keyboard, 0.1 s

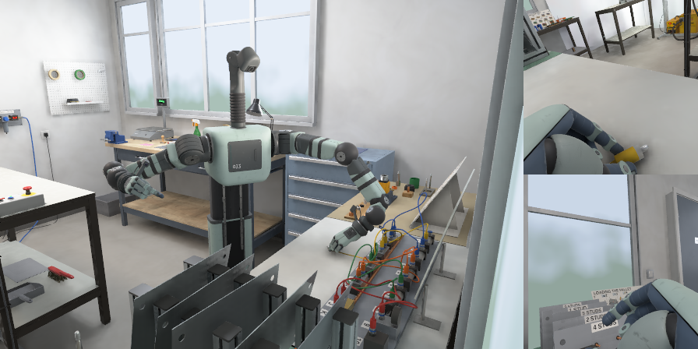R -303 314 1002, 88 41 -24, -3 -46 -89, 17, tips 13 19 105, 13 60 105, 6 36 62, -8 33 56. L 269 620 1273, -33 84 42, 80 2 60, 3, tips 15 -29 105, 14 -52 107, 6 -37 62, -8 -34 56. Base. Camera 632, 0 25 97, 100 1 0

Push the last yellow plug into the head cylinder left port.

L> x3 thumb 1 -4 -2 index 1 3 -2
